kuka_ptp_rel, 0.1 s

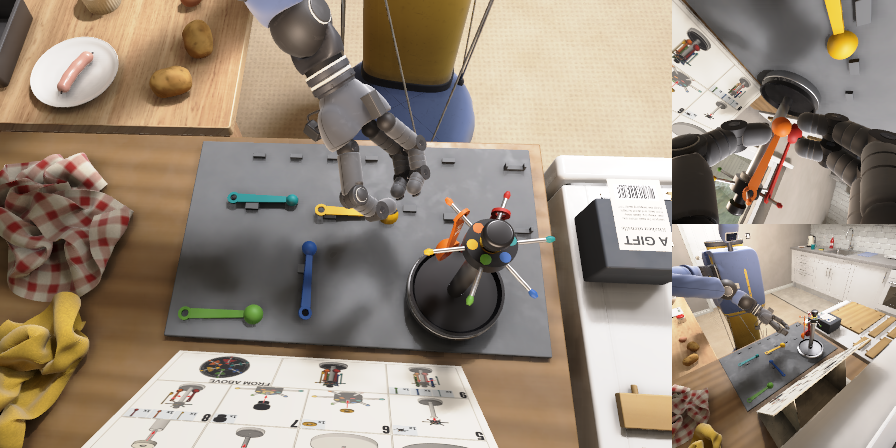R joints 113 40 -111 125 -32 -20 5, 764 52 980, 54 60 -59, -84 40 -36, 25, tips 0 -25 159, 15 23 160, -15 23 160. Torso joints 530. Base. Camera 1039 47 1555, -37 -12 -92, -21 98 -5

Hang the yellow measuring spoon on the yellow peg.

PTP_REL {A1 2.33, A2 -3.12, A3 -0.87, A4 -1.03, A5 -5.62, A6 2.93, A7 1.10}
GRIP(24.7)
